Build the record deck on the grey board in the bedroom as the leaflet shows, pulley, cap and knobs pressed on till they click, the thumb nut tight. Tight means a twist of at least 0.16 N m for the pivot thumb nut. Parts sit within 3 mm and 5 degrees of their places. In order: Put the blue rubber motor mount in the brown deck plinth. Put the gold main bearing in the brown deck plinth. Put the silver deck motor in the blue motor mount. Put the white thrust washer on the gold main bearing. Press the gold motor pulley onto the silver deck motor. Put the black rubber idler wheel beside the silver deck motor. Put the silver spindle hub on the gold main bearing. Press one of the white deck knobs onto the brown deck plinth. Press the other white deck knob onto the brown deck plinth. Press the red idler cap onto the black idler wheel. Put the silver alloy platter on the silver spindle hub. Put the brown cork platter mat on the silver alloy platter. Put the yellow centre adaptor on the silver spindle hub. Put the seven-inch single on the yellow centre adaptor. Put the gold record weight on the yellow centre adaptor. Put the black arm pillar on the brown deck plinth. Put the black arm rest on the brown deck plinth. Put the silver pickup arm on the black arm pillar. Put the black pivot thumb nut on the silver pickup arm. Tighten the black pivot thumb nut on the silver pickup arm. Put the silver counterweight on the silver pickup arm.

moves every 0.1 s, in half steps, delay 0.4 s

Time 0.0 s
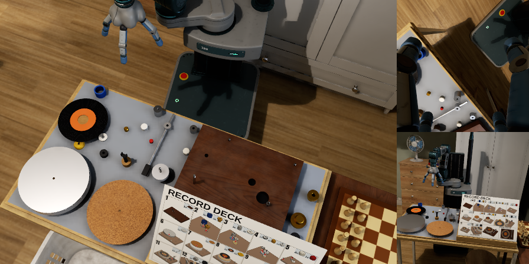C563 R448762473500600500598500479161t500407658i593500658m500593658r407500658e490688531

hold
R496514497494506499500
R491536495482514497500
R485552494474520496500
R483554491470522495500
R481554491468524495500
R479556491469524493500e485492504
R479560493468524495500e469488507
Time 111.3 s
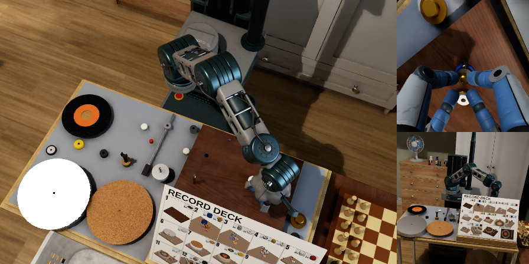C563 R554794351503599513402500522024t500479657i522500657m500521657r478500657e514710400

Rt500506500i495500500m500494500r505500500
Rt500506500i495500500m500495500r506500500
Ri494500500m500494500r506500500
Rt500505499i493500499m500494499r507500499
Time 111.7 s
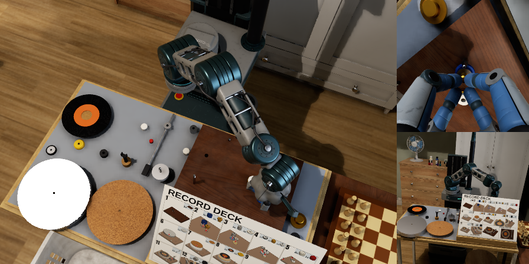C563 R554794351503599513402500522011t500485658i517500658m500515658r484500658e514710400

Rt500505498i495500498m500495498r506500498
Rt500509496i490500495m500490495r511500495
Rt500510495i487500493m500487493r514500493
Rt500513493i484500491m500483491r518500490
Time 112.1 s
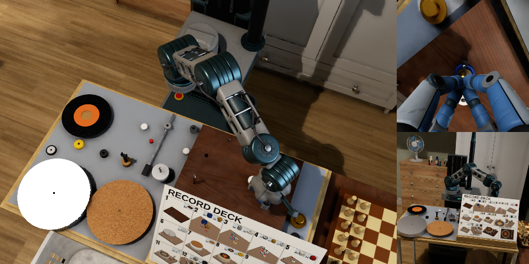C563 R554794351503599513402500522002t500490659i513500659m500511659r488500659e514710400

Rt500512493m500484491r517500490
Ri484500491
R500504500t500512493i483500491m500483490r518500490
R500510500t500513492i481500489m500481489r520500488
R498512502
R498512502
R500512502r519500489
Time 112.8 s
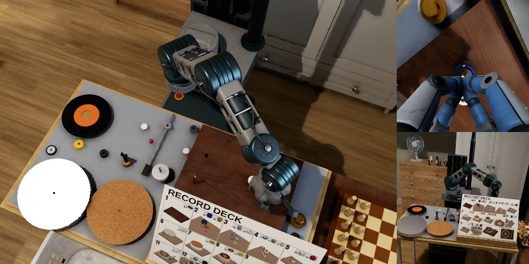C563 R554794351503599513402500522000t500491659i511500659m500509659r489500659e514710400

R502512500t500512494i485500491m500485491r516500491
R502512502t500509496i489500494m500489494r512500494
Rt500510496
Ri487500493m500487493r514500492
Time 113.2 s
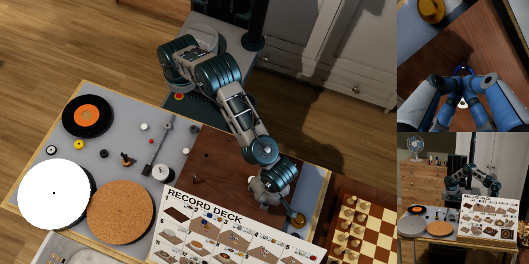C563 R554797351503599513402500522000t500491658i511500659m500509659r489500659e514710399

R500510502502500500500t500511495i486500493m500486493r516500492
Rt500512494i484500492m500485492r517500491
Rt500513493i483500491m500483490r518500490
Ri482500490m500482490r519500489
R500502502t500514492i481500489m500481489r520500488
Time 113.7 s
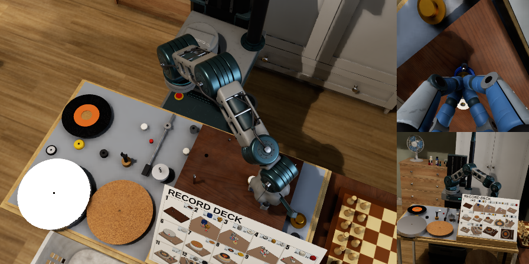C563 R554797351503599512402500522000t500492659i511500659m500509659r489500659e514710399

R498490502
R498484502m500482489
Rt500513493i482500490r519500489
hold
R500500498
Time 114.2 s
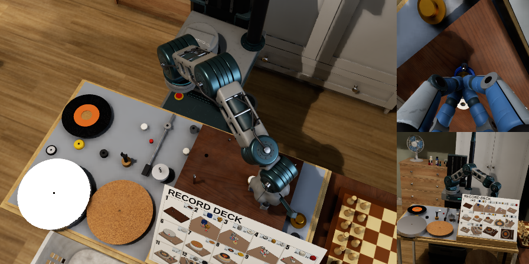C563 R554797351504599512403501522000t500492659i511500659m500509659r489500659e514710399

Rm500483490
Rt500510494i494500497m500485491r507500497
Rt500491502i510500503m500504501r490500503
Rt500457508i554500507m500535508r449500507
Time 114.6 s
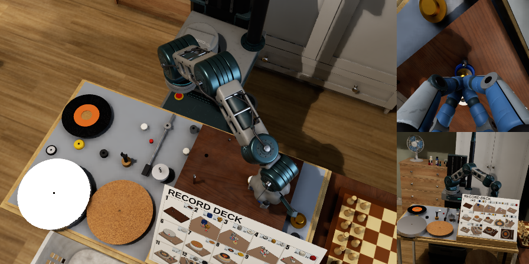C563 R553795351503599513402500522000t500492659i511500659m500509659r489500659e514709400

Rt500433505i597500490m500568505r405500491
Rt500432498i594500482m500575499r400500477
Rt500455493i563500478m500558492r429500473
Rt500478493i527500485m500532491r468500481
Rt500488496i514500490r486500489
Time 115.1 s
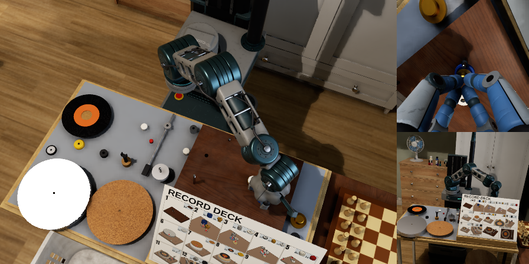C563 R553795351503599513402500522014t500481662i522500662m500514660r478500663e514709400

Ri511500491
R500488500t500506498m500492499
R498462502t500511499m500488500
R487436508500498500500m500488500
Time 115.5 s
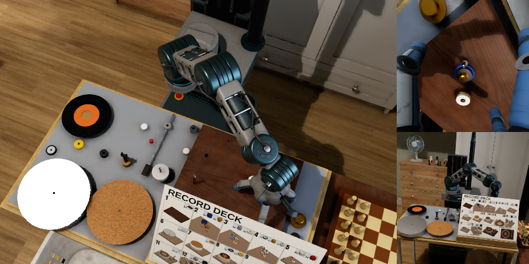C563 R553795351503599513402500522150t500415661i611500648m500584661r385500646e514709400

R464422521500494500500t500511500m500489500
R441430531500488500500t500512500m500489500
R419456542498480500500t500512500m500489500e432470550
R406484548498474500500t500511500m500489500
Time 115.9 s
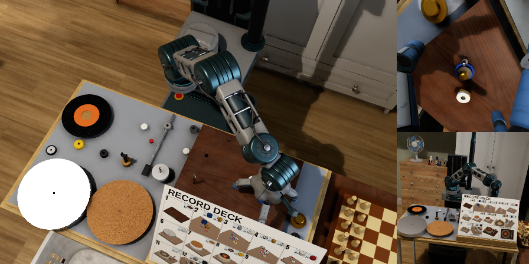C563 R553791351503599513403500522152t500415658i623500639m500586658r377500639e513708400

R401502551498474498500t500512500m500489500
R405510552500476498500t500512500m500489500
R403512552500476500500t500512500m500489500
R399508549498476500500t500512500m500489500
